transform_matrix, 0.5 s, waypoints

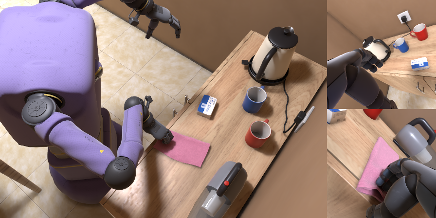R 444 -247 18, 0 -1 -100, 77 -64 1, 40, tips 16 6 105, 26 62 106, 7 62 106. L 484 -12 347, 0 0 -100, -100 0 0, 83, tips 17 11 104, 26 -92 107, 7 -92 107. Camera 419 -728 1081, 4 50 -87, 99 -11 -2
right matrix: 0.641 0.768 0.002 0.444 0.768 -0.641 -0.011 -0.247 -0.007 0.009 -1.000 0.018; gripper: 0.040; thumb: 0.016 0.006 0.105; index: 0.026 0.062 0.106; middle: 0.007 0.062 0.106
left matrix: 0.002 -1.000 0.001 0.484 -1.000 -0.002 -0.001 -0.012 0.001 -0.001 -1.000 0.347; gripper: 0.083; thumb: 0.017 0.011 0.104; index: 0.026 -0.092 0.107; middle: 0.007 -0.092 0.107

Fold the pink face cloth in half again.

right matrix: 0.710 0.681 0.180 0.438 0.704 -0.681 -0.200 -0.221 -0.013 0.269 -0.963 0.006; gripper: 0.042; index: 0.026 0.064 0.106; middle: 0.007 0.064 0.106
